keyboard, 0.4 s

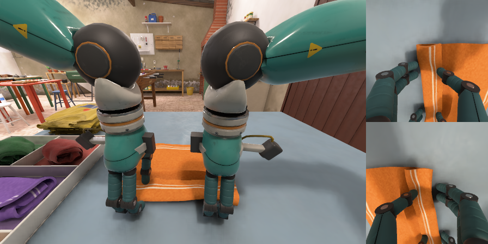R 59 231 178, 1 100 5, -13 5 -99, 37, tips 0 -27 146, 12 27 147, -12 27 147. L -86 231 183, 1 100 4, 13 -4 99, 37, tips 0 28 145, 12 -26 147, -12 -25 147. Base. Head 0 24. Camera 251, 0 41 91, 100 0 0

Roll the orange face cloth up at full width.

R> x1 L> f1 w1 x12 thumb 0 -9 -3 index 0 6 -1 middle 0 6 -2
